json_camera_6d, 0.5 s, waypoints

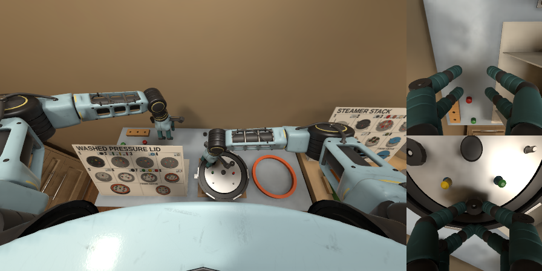R 37 117 667, -6 45 89, -74 58 -34, 18, tips 18 -17 130, 19 17 130, -19 6 126, -19 -4 126. L -171 -12 665, 0 49 87, -3 87 -49, 34, tips 18 25 131, 19 -25 131, -19 -25 131, -19 25 131. Base. Head 0 60. Camera 729, 0 -49 -87
{"right": {"position": [0.037, 0.117, 0.667], "rotation": [0.665, 0.683, -0.301, -0.744, 0.576, -0.337], "gripper": 0.018, "thumb": [0.018, -0.017, 0.130], "index": [0.019, 0.017, 0.130], "middle": [-0.019, 0.006, 0.126], "ring": [-0.019, -0.004, 0.126]}, "left": {"position": [-0.171, -0.012, 0.665], "rotation": [1.000, 0.027, -0.012, -0.029, 0.870, -0.492], "gripper": 0.034, "thumb": [0.018, 0.025, 0.131], "index": [0.019, -0.025, 0.131], "middle": [-0.019, -0.025, 0.131], "ring": [-0.019, 0.025, 0.131]}, "base": [0.000, 0.000, 0.000], "head": [-0.001, 1.052]}

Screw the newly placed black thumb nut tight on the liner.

{"right": {"position": [0.056, 0.115, 0.667], "rotation": [-0.427, 0.822, -0.377, -0.904, -0.375, 0.205], "gripper": 0.014, "thumb": [0.018, -0.018, 0.130], "index": [0.019, 0.018, 0.130], "middle": [-0.019, 0.007, 0.126], "ring": [-0.019, -0.006, 0.126]}, "left": {"position": [-0.171, -0.012, 0.665], "rotation": [1.000, 0.027, -0.011, -0.029, 0.870, -0.492], "gripper": 0.034, "thumb": [0.018, 0.026, 0.131], "index": [0.019, -0.025, 0.131], "middle": [-0.019, -0.024, 0.131], "ring": [-0.019, 0.025, 0.131]}, "base": [0.000, 0.000, 0.000], "head": [0.000, 1.052]}
